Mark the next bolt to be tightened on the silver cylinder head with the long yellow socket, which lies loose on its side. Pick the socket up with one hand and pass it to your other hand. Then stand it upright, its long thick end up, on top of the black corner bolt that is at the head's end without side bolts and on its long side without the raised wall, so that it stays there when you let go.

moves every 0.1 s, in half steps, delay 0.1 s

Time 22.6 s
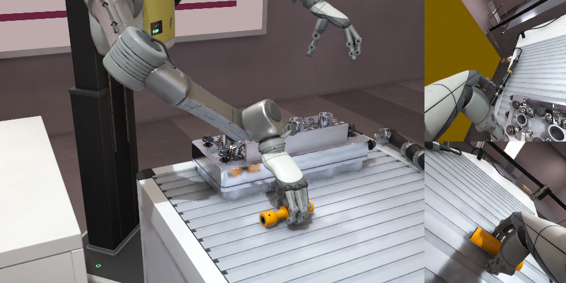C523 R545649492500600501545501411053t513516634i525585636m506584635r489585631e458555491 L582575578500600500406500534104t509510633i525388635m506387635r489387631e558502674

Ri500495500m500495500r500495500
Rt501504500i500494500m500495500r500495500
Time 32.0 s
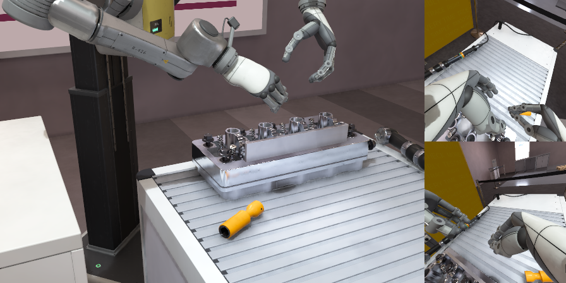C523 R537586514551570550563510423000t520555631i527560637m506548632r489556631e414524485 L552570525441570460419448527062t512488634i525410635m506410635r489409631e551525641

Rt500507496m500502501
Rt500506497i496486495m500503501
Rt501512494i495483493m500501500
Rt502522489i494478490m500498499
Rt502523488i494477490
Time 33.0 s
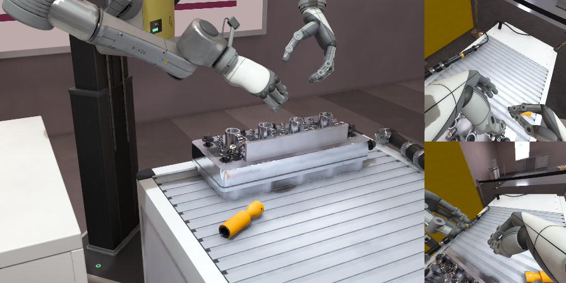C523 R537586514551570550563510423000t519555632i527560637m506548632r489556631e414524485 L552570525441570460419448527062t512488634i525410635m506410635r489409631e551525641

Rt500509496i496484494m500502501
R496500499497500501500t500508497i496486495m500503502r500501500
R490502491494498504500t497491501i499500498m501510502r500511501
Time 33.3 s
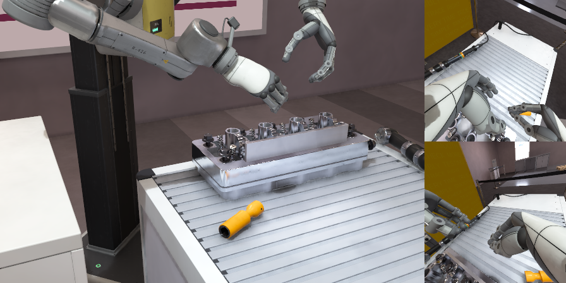C523 R537586514551570550563510423000t519555632i527560637m506549632r489556631e414524485 L552570525441570460419448527062t512488634i525410635m506410635r489409631e551525641

R480506477490494511500t495472503i501519500m501530505r500523501
R466514457481490519500t493459503i499527499m501543505r500526500
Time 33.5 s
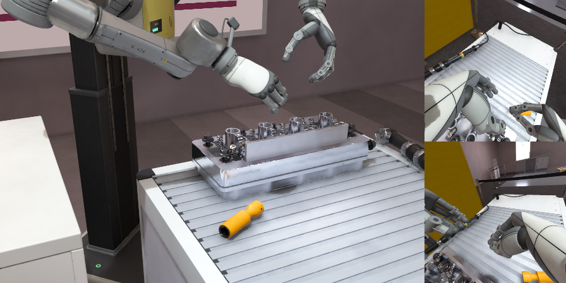C523 R536587512548573549564509423000t519553631i526561637m506553632r489562632e413523485 L552570525441570460419448527062t512488634i525410635m506410635r489409631e551525641

R455522443475488524500t494464501i499520499m500531501r500524499
R451532438475486525500t497481499i498514498
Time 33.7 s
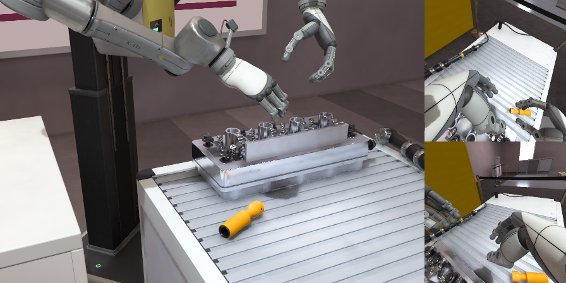C523 R532589506540580545566508425043t514524635i526581637m507583638r489580632e412519486 L552570525441570460419448527062t512488634i525410635m506410635r489409631e551525641

R451542438474486527500
R455552439474488527500
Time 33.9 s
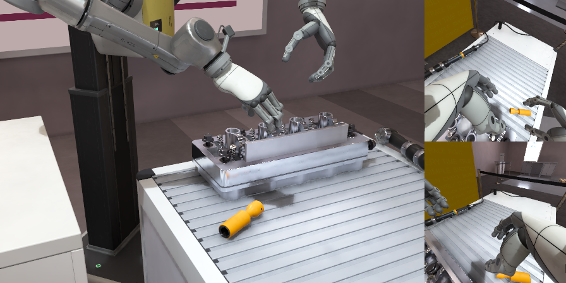C523 R526593499530587539569508428059t512513634i525587635m506589635r489590631e410516487 L552570525441570460419448527062t512488634i525410635m506410635r489409631e551525641

R460560447472488527500
R466570455472486527500e532522492
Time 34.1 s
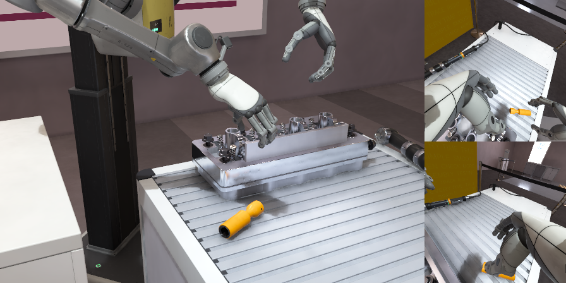C523 R521600492520593532572509431062t512512634i525590635m506590635r489590631e410516487 L552570525441570460419448527062t512488634i525410635m506410635r489409631e551525641

R473580466472486527500
R482590477474488527500
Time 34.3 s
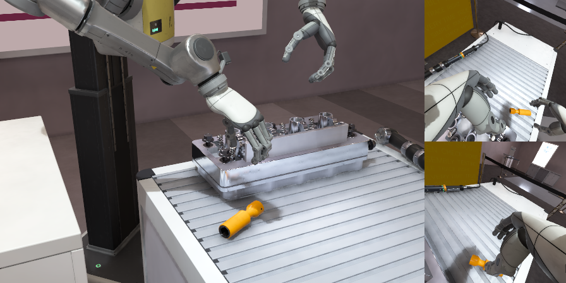C523 R518608487509597524575509434062t512512634i525590635m506590635r489590631e412517486 L552570525441570460419448527062t512488634i525410635m506410635r489409631e551525641

R488598486475490524500
R494600494482492517500
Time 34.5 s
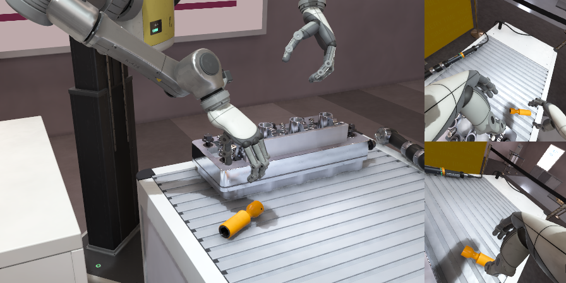C523 R516618484499599515576511436062t512512634i525590635m506590635r489590631e416521485 L552570525441570460419448527062t512488634i525410635m506410635r489409631e551525641

R496590501488494511500e549558493
R497564503
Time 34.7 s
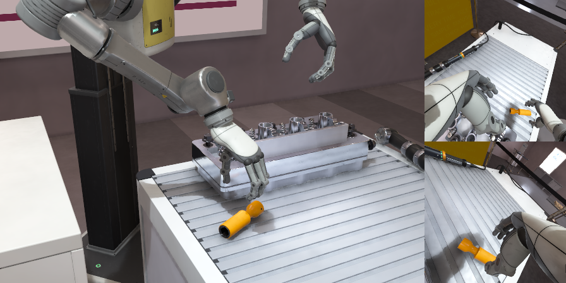C523 R515629483493599509578512438062t512512634i525590635m506590635r489590631e421528484 L552570525441570460419448527062t512488634i525410635m506410635r489409631e551525641

R499536504
R496516505498500499500
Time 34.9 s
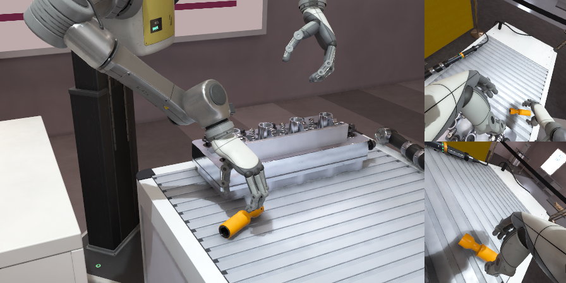C523 R515635483491599508578512438062t512512634i525590635m506590635r489590631e424532484 L552570525441570460419448527062t512488634i525410635m506410635r489409631e551524641

R499502504
hold
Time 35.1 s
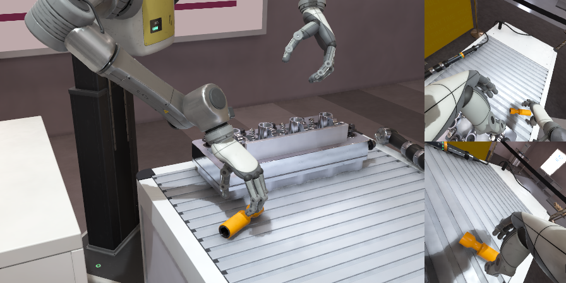C523 R515636483491599507578511439062t512512634i525590635m506590635r489590631e425533484 L552570525441570460419448527062t512488634i525410635m506410635r489409631e551524641

hold
R499498504
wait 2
R497516501
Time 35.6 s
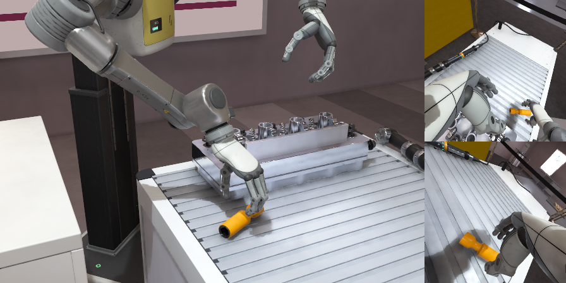C523 R515636483492599507578511439062t512512634i525590635m506590635r489590631e425533484 L552570525441570460419448527062t512488634i525410635m506410635r489409631e551524641

R497534501t501504500i500498500m500499500r500498500
R499548502t501507500i500494500m500495500r500495500
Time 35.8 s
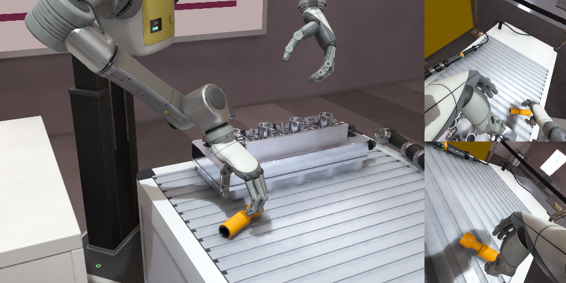C523 R515637483492599507578511439062t512512634i525590635m506590635r489590631e425534484 L552570525441570460419448527062t512488634i525410635m506410635r489409631e551524641

R499552502
R499542502t501505500i500495500m500495500r500495500
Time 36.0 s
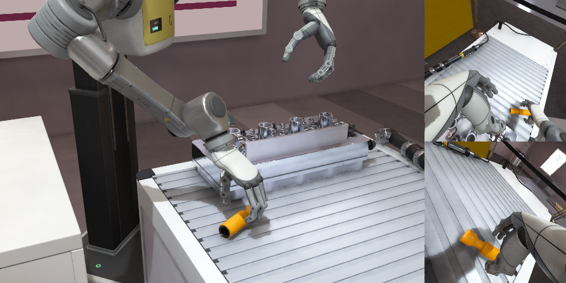C523 R515642483491599507578511439057t513515634i525588635m506588635r489588631e426538484 L552570525441570460419448527062t512488634i525410635m506410635r489409631e551524641

R497526503i500495500m500495500r500495500
R497510503500500500500t500503500i500495500m500495500r500495500
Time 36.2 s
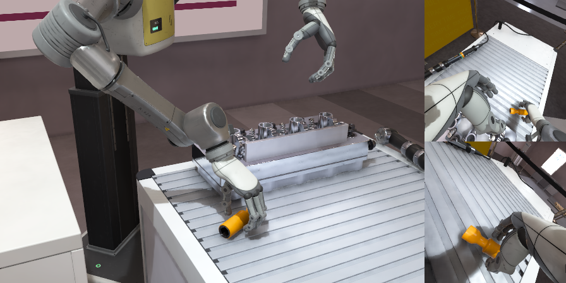C523 R515647483491599507578511439050t513519634i525584635m506585635r489585631e427542484 L552570525441570460419448527062t512488634i525410635m506410635r489409631e551524641

Rt500503500i500496500m500495500r500495500
Rt500503500i500496500m500495500r500495500
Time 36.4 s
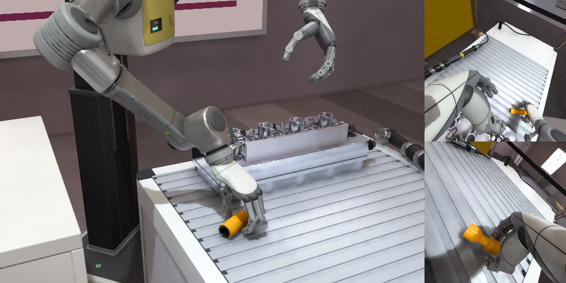C523 R515649483491599507578511439045t514520634i525581635m506581635r489582631e427543484 L552570525441570460419448527062t512488634i525410635m506410635r489409631e551524641

Rt500503500i500496500m500495500r500495500
Rt500503500i500496500m500495500r500495500
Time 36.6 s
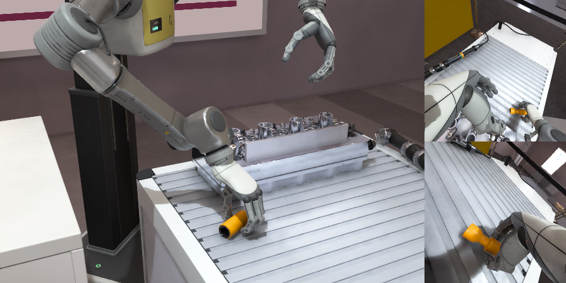C523 R515649483491599508578512439041t514522634i525579635m506578635r489579631e427543484 L552570525441570460419448527062t512488634i525410635m506410635r489409631e551524641

Rt500503500i500496500m500495500r500495500
Rt501503500i500496500m500501500r500495500
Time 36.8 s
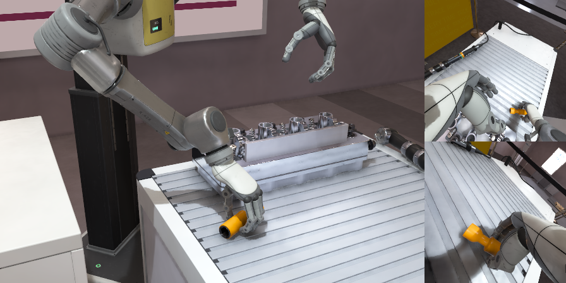C523 R515649483491599507578511439036t514524634i525576635m506576635r489576631e427543484 L552570525441570460419448527062t512488634i525410635m506410635r489409631e551524641

Rt501503500i500496500m500502500r500495500
Rt500505499i500498499m500498499r500499500
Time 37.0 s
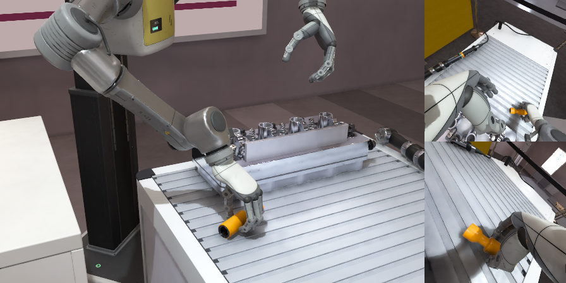C523 R515649483491599507578511439034t514525634i525574635m506574635r489573631e427543484 L552570525441570460419448527062t512488634i525410635m506410635r489409631e551524641

Rt502520495i499490497m500492498r500497499
R499498504t503533489i498483495m500488497r500495498
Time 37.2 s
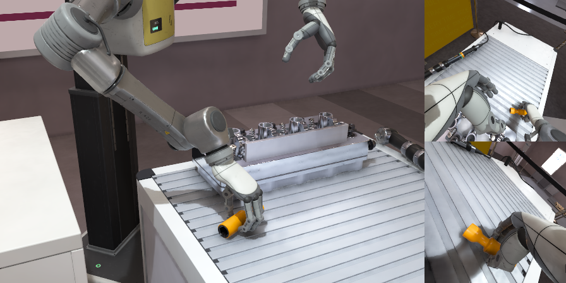C523 R515649483491599507578511439033t514525634i525573635m506575635r489572632e427543484 L552570525441570460419448527062t512488634i525410635m506410635r489409631e551524641

R499488502t504536487i498481494m500489497r500494498
R499476502t504536487i498480494m500489497
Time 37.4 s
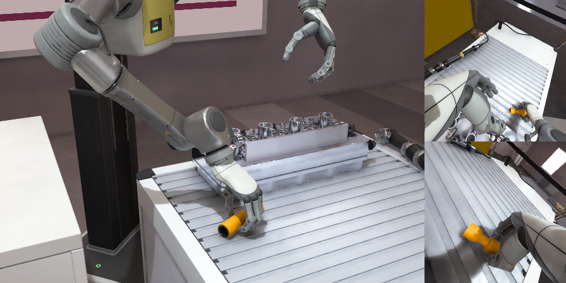C523 R515649483491599507578511439030t515527634i525573635m507573635r489572631e427543484 L552570525441570460419448527062t512488634i525410635m506410635r489409631e551524641

R499454502t504536486i498479493m499488496
R499438504t504536486
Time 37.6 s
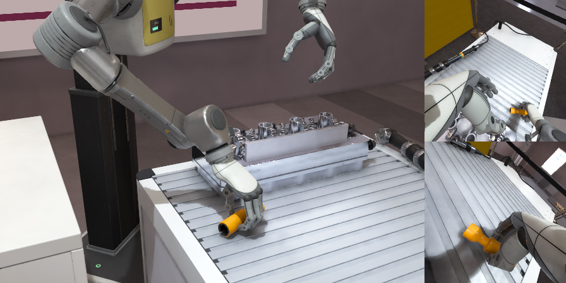C523 R515647483491599507578511439029t515527634i525573635m507572635r489572631e427542484 L552570525441570460419448527062t512488634i525410635m506410635r489409631e551524641

R499438502t504536486i498480493
R497454503t504536486 L496498505
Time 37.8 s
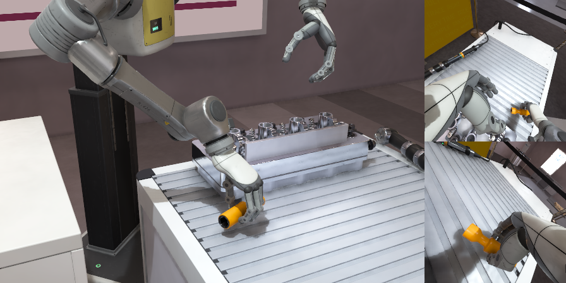C523 R515641483492599507578511439029t515527634i525572635m506572635r489572631e425537484 L552570525441570460419448527062t512488634i525410635m506410635r489409631e551524641

R499474504t503536486e509484499
Rt503536486
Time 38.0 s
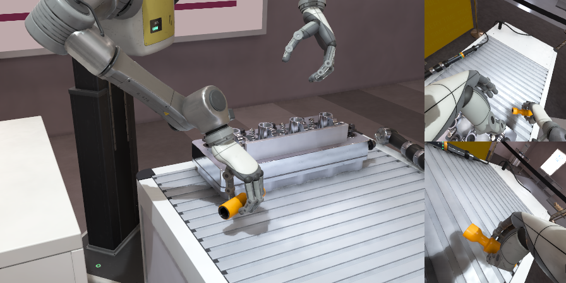C523 R515636483492599507578511439029t515527634i525572635m506572635r489572631e424534484 L552570525441570460419448527062t512488634i525410635m506410635r489409631e551524641

Rt503536486
Rt503536486
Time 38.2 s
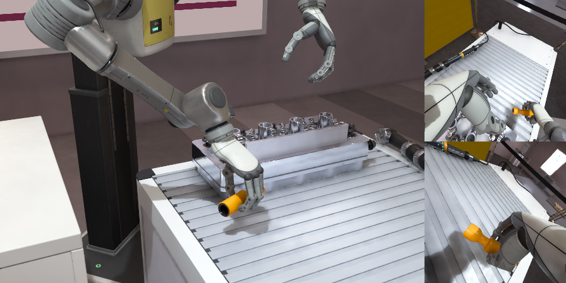C523 R515635483491599507578511439029t515527634i525572635m506572635r489572631e425533484 L551570525441570460419448527062t512488634i525410635m506410635r489409631e551525641

Rt503536486
Rt503536486 Le489520482
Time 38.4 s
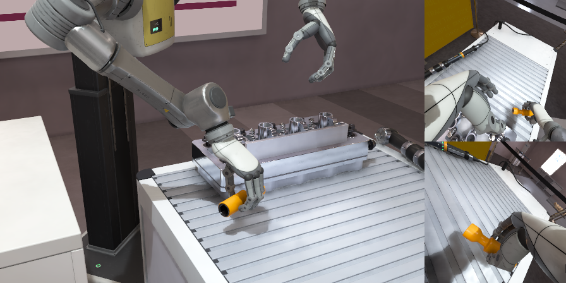C523 R515635483491599507578511439029t515527634i525572635m506572635r489572631e425533484 L552570525441570460419448527062t512488634i525410635m506410635r489409631e551524641

Rt503536486
Rt503536486
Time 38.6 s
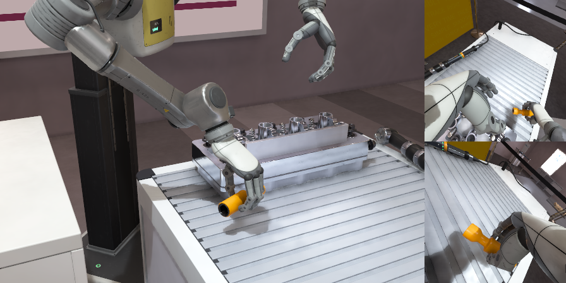C523 R515635483491599507578511439029t515527634i525572635m506572635r489572631e425533484 L551570525441570460419448527062t512488634i525410635m506410635r489409631e551525641

Rt503536486 Le483550474
R497492501t503536486e509506499 L494498504501502498500e483550474
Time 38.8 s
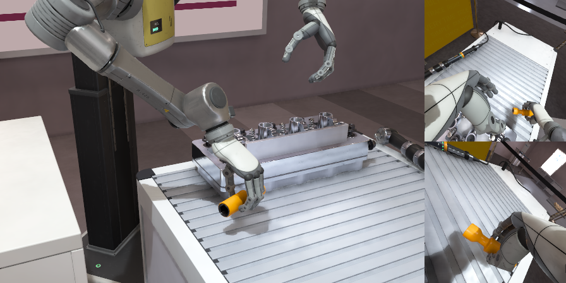C523 R515635483491599507578512439029t515527634i525572635m506572635r489572631e425533484 L552570525441570460419448527062t512488634i525410635m506410635r489409631e551526641

R497486501t503536486 L493498502501504496500
R497474503t503536486 L491500501502504492500
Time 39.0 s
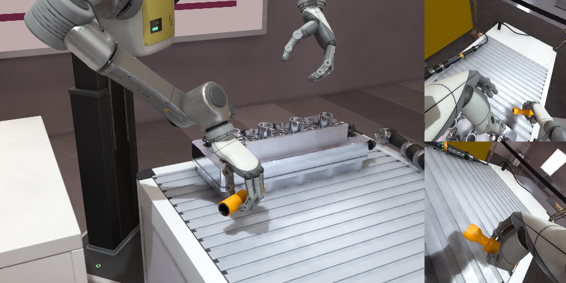C523 R515634483491599507578511439029t515527634i525572635m506572635r489572631e424533484 L551570525441571461419448527062t512488634i525410635m506410635r489409631e551529640

R499464504498498499500t503536486 L487496500502508488500
R498454506488494498500t503536486 L482492498502510488500
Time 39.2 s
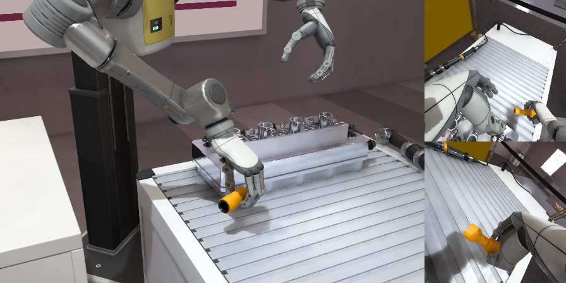C523 R515632483491599507578511439029t515527634i525572635m506572635r489572631e424531484 L551570524443573463418451529062t512488634i525410635m506410635r489409631e550531639

R499450508480488498500t503536486 L476494496502510486500
R499450508473482498500t503536486 L472494495502510486500
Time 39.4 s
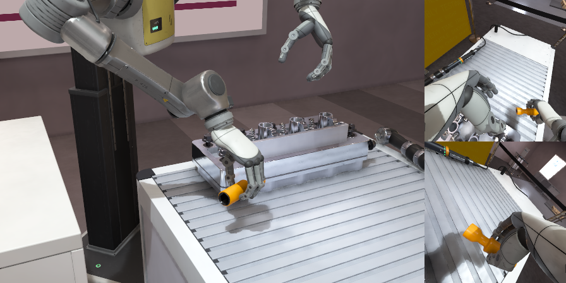C523 R515627483492600502580507440029t515527634i525572635m506572635r489572631e422529484 L549569524445576466417454531062t512488634i525410635m506410635r489409631e549530638

R497452510472478497500t503536486 L469494492502512486500
R494454513470478496500t502536486 L465494491502512486500
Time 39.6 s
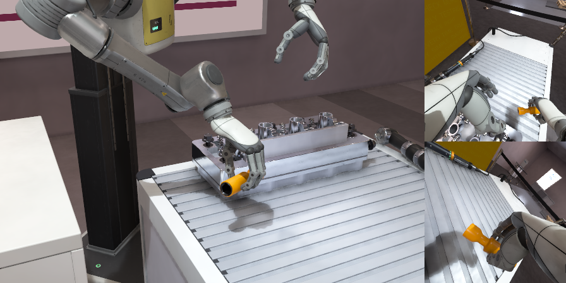C523 R515622483493599491584501446029t515527634i525572635m506572635r489572631e421527484 L546569523448579468416458534062t512488634i525410635m506410635r489409631e548528637

R493452515470478496500t502536486 L461494489502510486500
R492452518470478496500t502536486 L461492491502510486500
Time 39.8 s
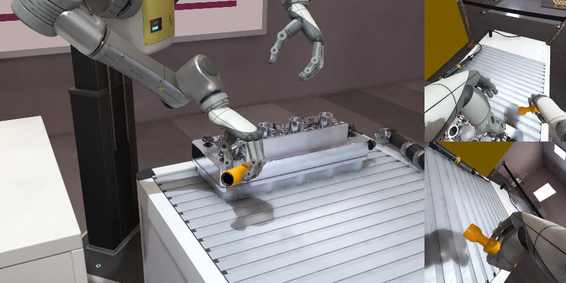C523 R515617483496598479588494453029t515527634i525572635m506572635r489572631e419526484 L543569521451582472415462537062t512488634i525410635m506410635r489409631e547526635

R491452520468476496500t502536486 L459494491502510488500
R489454522468478496500t502536486 L459492491502512488500
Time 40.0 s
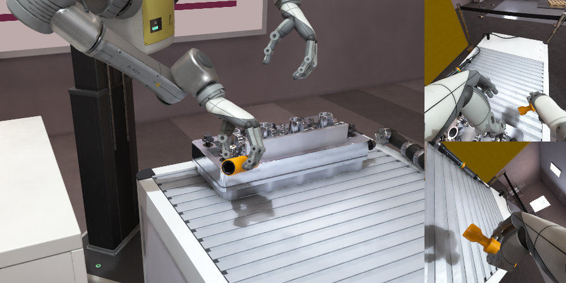C523 R514612485500595468592487462029t515527634i525572635m506572635r489572631e417525484 L539568520454585474415466540062t512488634i525410635m506410635r489409631e546525633

R486456523470478496500t502536486 L461494491502512486500
R484460524470478496500t502536486 L461494491502510486500
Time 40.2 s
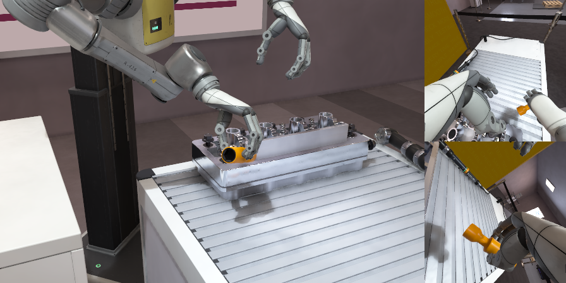C523 R513607486505590457594482472029t515527634i525572635m506572635r489572631e415524485 L535568519456587477415469544062t512488634i525410635m506410635r489409631e544523631

R483462526469478498500t502536486 L459494491502510486500
R482466530469478498500t502536486 L459494491502510486500
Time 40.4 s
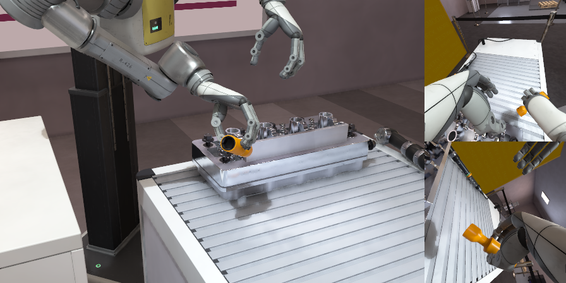C523 R512603488510584447596478482029t515527634i525572635m506572635r489572631e413523485 L531568517460589479416473546062t512488634i525410635m506410635r489409631e542521628

R482468530468478496500t502536486 L461494491504512487500
R482472528468478496500t502536486e493494502 L461494491504512489500
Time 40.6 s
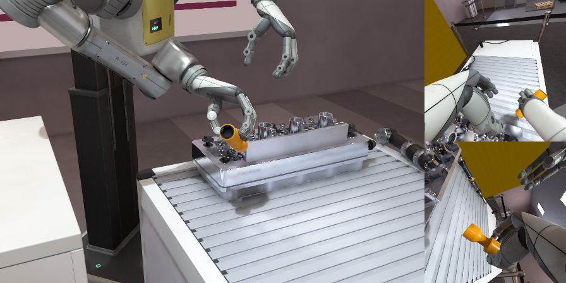C523 R510599490515577438597475493029t515527634i525572635m506572635r489572631e411522486 L527567516464592482416477550062t512488634i525410635m506410635r489409631e540519626

R485476527470478496500t502536486 L459492491502510488500
R485478527470478496500t502536486 L459494491502510486500
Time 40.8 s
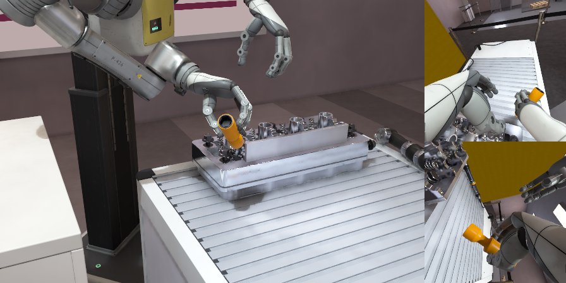C523 R509596493522569431596473504029t515527634i525572635m506572635r489572631e410521486 L523567515467593485418480553062t512488634i525410635m506410635r489409631e537517624

R482480528470478496500t502536486 L461492489502510486500
R483484526470478496500t502536486 L459494489502510486500e461502464
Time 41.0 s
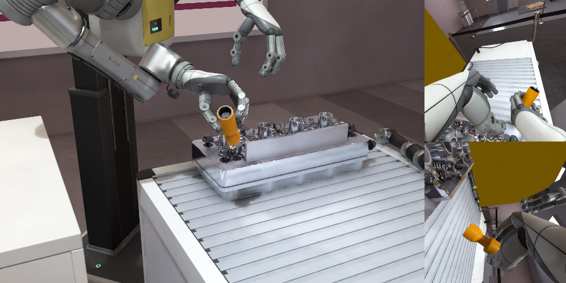C523 R507594495529561426595473515029t515527634i525572635m506572635r489572631e409521486 L520567513472595487419483556062t512488634i525410635m506410635r489409631e535516621

R483488526469478498500t502536486 L461494491502510486500
R483492526467478498500t502536486m500488495 L459494491502512488500
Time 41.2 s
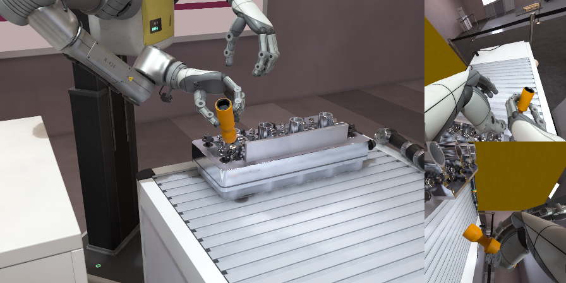C523 R506592497536551422593474526029t515527634i525572635m506572635r489572631e408521486 L516566512476597489420487559062t512488634i525410635m506410635r489409631e532515619

R482494524468478496500t502536486 L459494491502512488500
R484496524470476496500t501536486 L461496491502510486500
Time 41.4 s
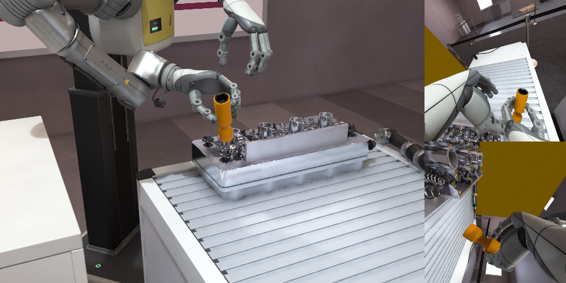C523 R504591500543541420590477537029t515527634i525572635m506572635r489572631e407522486 L512565510480598491422490562062t512488634i525410635m506410635r489409631e529513616

R484500522470476496500t501536486 L463494492502510486500
R485502520470478496500t501536486 L466494493502510486500
